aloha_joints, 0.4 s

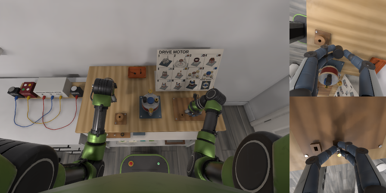R joints 22 -2 98 34 -108 74, 420 -308 903, 0 -9 -100, 1 -100 9, 1, tips 0 -10 145, 12 8 147, -12 7 146. L joints -8 -5 120 -12 -77 -163, 480 188 1023, 0 0 -100, 98 18 0, 18, tips 0 21 145, 12 -14 147, -12 -14 146. Torso joints 769. Base. Head 0 62. Camera 97 -1 1755, 47 0 -88, 0 -100 0
[-0.137, -0.082, 2.096, -0.208, -1.347, -2.848, 0.14, 0.000, 0.021, 0.145, 0.012, -0.014, 0.147, -0.012, -0.014, 0.146, 0.385, -0.044, 1.718, 0.590, -1.879, 1.298, 0.01, 0.000, -0.010, 0.145, 0.012, 0.008, 0.147, -0.012, 0.007, 0.146, 0.769, 0.000, 0.000, 0.000, -0.001, 1.082]

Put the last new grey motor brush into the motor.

[-0.137, -0.083, 2.097, -0.208, -1.347, -2.848, 0.02, 0.000, 0.013, 0.143, 0.012, -0.005, 0.144, -0.012, -0.005, 0.143, 0.387, -0.045, 1.764, 0.598, -1.916, 1.323, 0.00, 0.000, -0.007, 0.144, 0.012, 0.004, 0.145, -0.012, 0.006, 0.146, 0.769, 0.000, 0.000, 0.000, 0.000, 1.082]
